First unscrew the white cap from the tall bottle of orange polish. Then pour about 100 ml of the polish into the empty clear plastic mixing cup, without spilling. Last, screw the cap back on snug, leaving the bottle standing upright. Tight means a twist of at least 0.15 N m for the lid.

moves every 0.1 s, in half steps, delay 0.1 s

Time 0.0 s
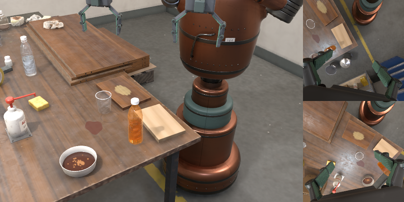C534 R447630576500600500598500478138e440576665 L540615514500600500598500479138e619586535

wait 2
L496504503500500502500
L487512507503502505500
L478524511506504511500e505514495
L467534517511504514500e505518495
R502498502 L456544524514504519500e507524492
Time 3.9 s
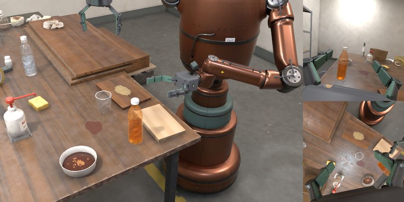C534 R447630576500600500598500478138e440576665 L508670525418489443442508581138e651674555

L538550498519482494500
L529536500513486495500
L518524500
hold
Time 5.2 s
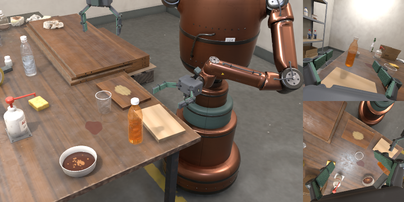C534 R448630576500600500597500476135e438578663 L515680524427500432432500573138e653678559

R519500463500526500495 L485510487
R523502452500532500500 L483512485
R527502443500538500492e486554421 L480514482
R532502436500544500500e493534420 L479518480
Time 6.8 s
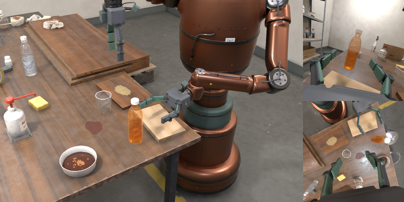C534 R466635538500600501537500407089e438594619 L501689511427500432432500573121e638678559

R536520429498550500491 L475510477502500500494
R537520431498552500500 L475508477
R537522431498552500491 L475506477500500500493
R535524431500550500500 L475506477
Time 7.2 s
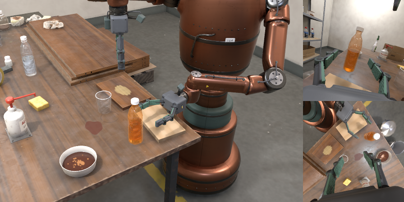C534 R472638526500600500510500401076e443595608 L497691507427500432432500573111e634677559

R534526429500550500491 L473506477500500500492e468486494
R537526431500550500500 L475504477e468484494
R537528431498550502492 L475504477500500498492
R535528433498548502500 L475502479
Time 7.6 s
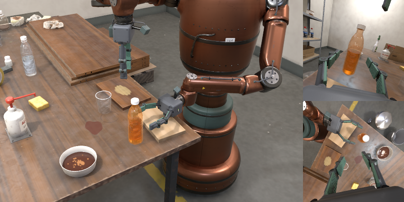C534 R477642515501600501482501402064e449597597 L493692503427500432432500573100e629676559

R532528436498546502495 L477502478500500500493
R528524441498542500500 L479500480
R526522448498538500500 L482500483500500500496
R522518459498530500500 L485500487
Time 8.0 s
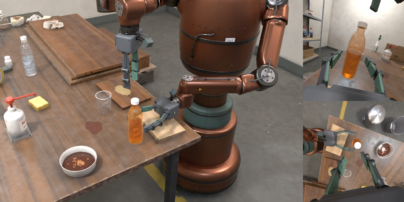C534 R483647505500600501457501410055e456600588 L489692500427500432432500573089e624674559

R518516468498524500497 L490500490
R512512477498516500500 L492500493
R507508484498512500500 L495498495
hold
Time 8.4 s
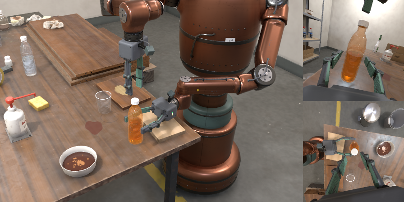C534 R486650499500600500444500417052e460601583 L486692498427500432432500573086e621673559

hold
L500500500
L500500500500500500488
hold
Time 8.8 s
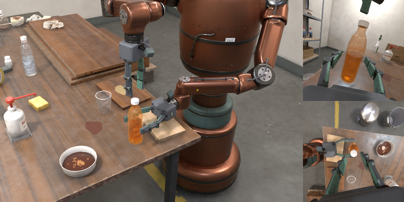C534 R486650498500600500442500419052e461601582 L486692497427500432432500573086e621673559

hold
hold
L502498502500500500490
hold
